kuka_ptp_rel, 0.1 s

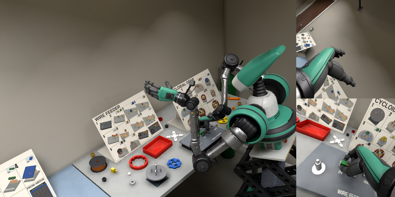R joints 131 3 -112 125 -118 77 -32, 381 102 60, 13 27 -95, 97 -24 7, 6, tips 18 32 124, 18 60 126, 6 45 63, -10 43 56, -22 42 51. L joints 49 30 18 135 23 -70 92, 504 329 487, 86 -49 15, -44 -85 -29, 96, tips 15 12 123, 21 -106 124, 4 -106 125, -13 -107 122, -28 -104 102. Torso joints 180. Base. Camera -353 1464 1169, 56 -68 -48, -81 -58 -12

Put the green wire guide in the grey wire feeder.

R: GRIP(8.6)
